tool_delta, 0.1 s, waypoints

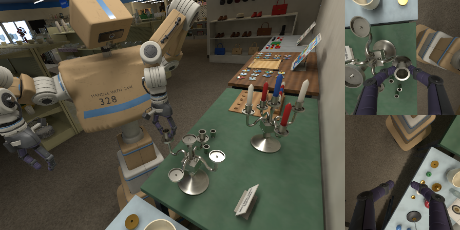R -470 376 372, 1 100 0, 98 -1 -20, 36, tips 0 -27 146, 0 26 146. L -77 411 531, 0 100 0, -80 0 60, 24, tips 0 19 146, 0 -21 147. Base. Camera 637, -6 53 85, 99 12 0

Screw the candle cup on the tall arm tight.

R500501500t500499500i500501500 L500500500500500501486t500490497i500514495 B500500500
